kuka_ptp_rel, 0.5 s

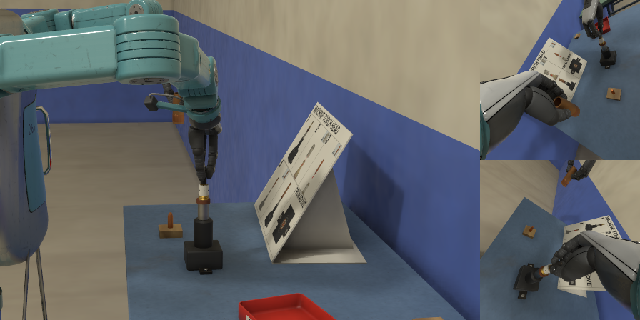R joints 107 28 -108 106 89 -39 11, 451 -3 188, 0 -1 -100, 36 93 -1, 1, tips 16 37 124, 24 54 125, 6 53 125. L joints 130 86 -112 119 100 -62 -4, 426 335 279, 0 0 -100, -79 61 0, 18, tips 15 -30 124, 24 -63 125, 7 -63 124. Torso joints 329. Base. Camera 303 -1497 545, 14 97 -22, 99 -14 2

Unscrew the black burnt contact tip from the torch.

R: PTP_REL {A1 -12.13, A2 -8.73, A3 15.38, A4 -25.25, A5 28.80, A6 -29.45, A7 -69.67}
R: GRIP(0.0)
R: SET_thumb({thumb_x -1.9, thumb_y -1.5, thumb_z 0.2})
R: SET_middle({middle_x 0.1, middle_y 1.5, middle_z 0.8})
L: PTP_REL {A1 -0.06, A2 -0.12, A3 -0.05, A4 -0.14, A5 0.03, A6 0.07, A7 -0.05}
L: GRIP(3.1)
